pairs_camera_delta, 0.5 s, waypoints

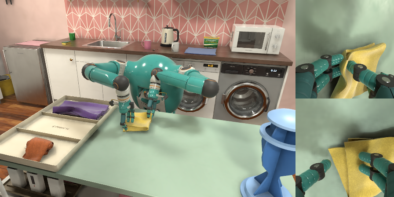R -101 129 1106, 8 85 52, 28 -52 80, 46, tips 0 -32 145, 12 31 146, -12 31 146. L 8 93 1189, -20 98 -6, -23 -11 -97, 3, tips 0 10 144, 12 -10 145, -12 -9 145. Base. Camera 1408, 1 -91 -41

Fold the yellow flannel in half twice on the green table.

R: position x=+0 y=+14 z=+6 rotation rx=+0.9 ry=+0.1 rz=-0.3 grip=+1 thumb thumb_x=+0 thumb_y=+0 thumb_z=+0 index index_x=+0 index_y=+0 index_z=+0 middle middle_x=+0 middle_y=+0 middle_z=+0 | L: grip=-3 thumb thumb_x=+0 thumb_y=-22 thumb_z=-12 index index_x=+0 index_y=+15 index_z=-7 middle middle_x=+0 middle_y=+16 middle_z=-8 | base forward=+0 left=+0 turn_left=+0.0
